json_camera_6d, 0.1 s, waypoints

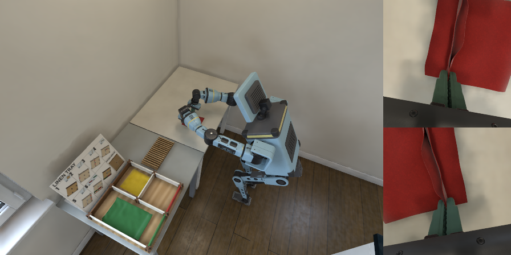R 7 -132 1883, -16 69 71, -90 -40 19, 2. L -48 -39 1800, 5 43 90, 90 37 -23, 2. Base. Camera 2191, 4 -64 -77
{"right": {"position": [0.007, -0.132, 1.883], "rotation": [-0.414, 0.604, -0.680, -0.897, -0.399, 0.192], "gripper": 0.002}, "left": {"position": [-0.048, -0.039, 1.800], "rotation": [0.435, -0.822, 0.367, 0.899, 0.372, -0.232], "gripper": 0.002}, "base": [0.000, 0.000, 0.000]}

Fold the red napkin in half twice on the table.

{"right": {"position": [0.008, -0.132, 1.882], "rotation": [-0.415, 0.599, -0.685, -0.896, -0.402, 0.190], "gripper": 0.001}, "left": {"position": [-0.048, -0.038, 1.800], "rotation": [0.435, -0.822, 0.368, 0.899, 0.371, -0.233], "gripper": 0.000}, "base": [0.000, 0.000, 0.000]}
